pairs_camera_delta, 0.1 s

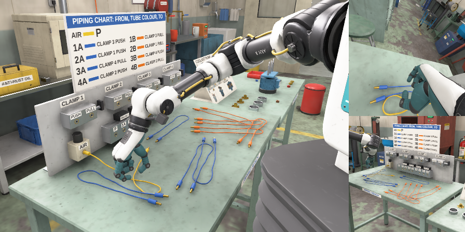R -112 176 779, 21 91 36, -80 37 -47, 14, tips 17 27 107, 18 67 108, 6 44 74, -10 40 66, -21 39 60. Base. Camera 528, 1 -92 -38

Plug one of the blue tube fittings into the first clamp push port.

position x=+12 y=+10 z=-9 rotation rx=-2.0 ry=-9.1 rz=-1.5 grip=-1 thumb thumb_x=+0 thumb_y=+0 thumb_z=+0 index index_x=+0 index_y=+0 index_z=+0 middle middle_x=+0 middle_y=+0 middle_z=+0 ring ring_x=+0 ring_y=+0 ring_z=+0 little little_x=+0 little_y=+0 little_z=+0
